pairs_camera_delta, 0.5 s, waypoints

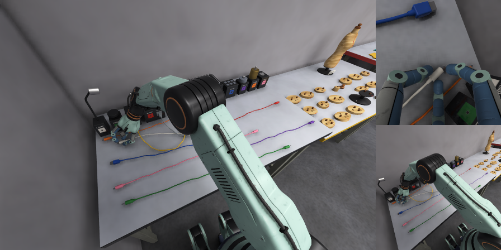R -316 73 702, -52 72 46, -73 -65 20, 25, tips 0 -19 147, 20 11 147, -16 10 147. Base. Camera 593, 0 -67 -75

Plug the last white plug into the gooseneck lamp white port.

position x=-2 y=-1 z=-1 grip=-2 thumb thumb_x=+0 thumb_y=+2 thumb_z=+0 index index_x=+0 index_y=+0 index_z=+0 middle middle_x=+1 middle_y=-1 middle_z=+0 | base forward=+0 left=+0 turn_left=+0.0
